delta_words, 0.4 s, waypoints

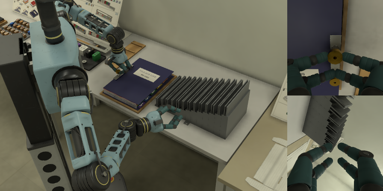R 61 1041 1027, 86 14 48, -22 -76 61, 9, tips 19 -13 131, 19 13 131, -19 13 131, -19 -13 131. L -194 1151 1457, 0 100 1, -79 0 62, 19, tips 19 17 108, 19 -18 108, -19 -5 107, -19 6 107. Base. Camera 1211, -5 67 74, 100 7 0

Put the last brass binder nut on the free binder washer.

R right 0 close 1t500501500i500499500m500500500r500501500 L down 10 tipaway 0 close 15t500494497i500509495m500507495r500493495 B500500500
